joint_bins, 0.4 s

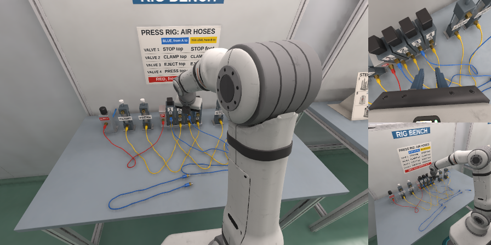R joints -11 13 108 -22 40 49, 601 49 985, 39 -17 -91, -41 -91 -1, 28. Torso joints 390. Base. Head -6 40. Camera 8 141 1431, 76 -8 -64, -10 -99 0

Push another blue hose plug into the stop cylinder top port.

146 116 145 116 136 170 66 128 128 128 128 128 128
